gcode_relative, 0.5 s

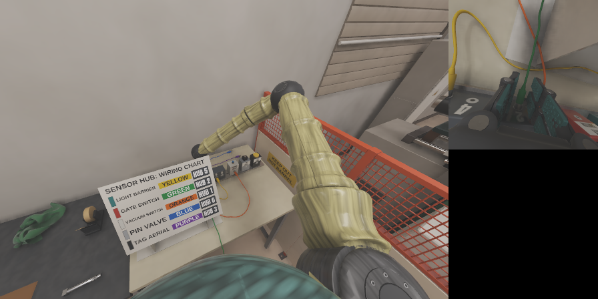R 672 -133 926, -21 14 -97, 2 99 14, 27. Base. Camera 127 -36 1676, 69 -32 -65, -42 -91 0

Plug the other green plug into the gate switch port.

G91 G1 X2.8 Y-8.5 Z24.1 A-0.2 B-0.4 C-0.5 S26.8
